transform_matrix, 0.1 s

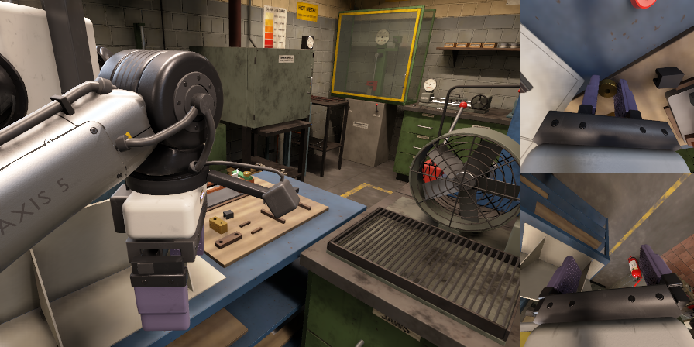R 346 -357 299, 0 0 -100, 0 -100 0, 94. L 239 174 33, -1 0 -100, 8 100 0, 27. Base. Camera 411 -615 510, 5 93 -37, 100 -5 3
right matrix: 1.000 0.001 0.000 0.346 0.001 -1.000 -0.001 -0.357 0.000 0.001 -1.000 0.299; gripper: 0.094
left matrix: -0.997 0.076 -0.006 0.239 0.076 0.997 0.002 0.174 0.006 0.001 -1.000 0.033; gripper: 0.027
base: 0.000 0.000 0.000

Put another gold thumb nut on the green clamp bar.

right matrix: 1.000 0.001 0.001 0.347 0.001 -1.000 -0.001 -0.357 0.001 0.001 -1.000 0.299
left matrix: -0.998 0.067 -0.006 0.240 0.067 0.998 0.002 0.174 0.006 0.001 -1.000 0.049; gripper: 0.000
